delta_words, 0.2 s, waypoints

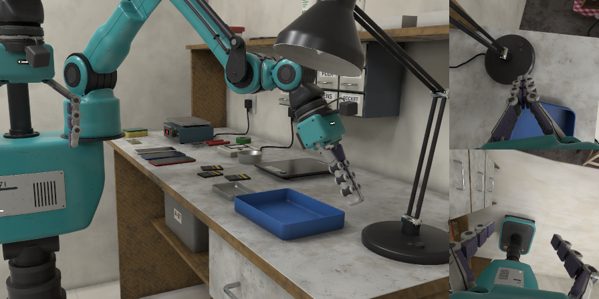R -305 139 697, 0 100 0, -90 0 -43, 116. L 239 245 801, 41 85 -32, -66 3 -76, 0. Camera 330, 0 19 98, 100 0 0

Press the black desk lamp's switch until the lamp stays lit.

R right 0 L right 36 down 10 near 31 tipnear 4 ccw 3 tipright 4 open 1
